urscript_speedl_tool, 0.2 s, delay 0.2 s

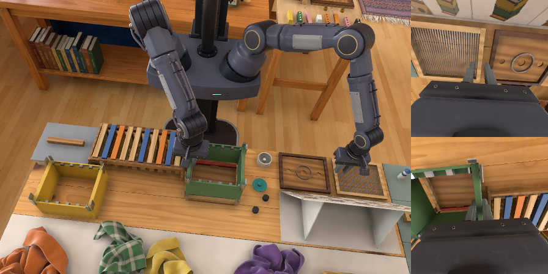R 5 982 572, 0 100 0, -100 0 9, 12. L 583 1062 607, 0 100 0, -100 0 9, 21. Camera 1122, 5 82 57, 100 -6 0

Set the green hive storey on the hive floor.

speedl(in_tool([-0.002, 0.003, 0.045, 0.01, 0.01, 0.00]), a=5) # right
rq_move(255) # right
speedl(in_tool([0.000, 0.000, 0.000, 0.00, 0.00, 0.00]), a=5) # left
rq_move(183) # left
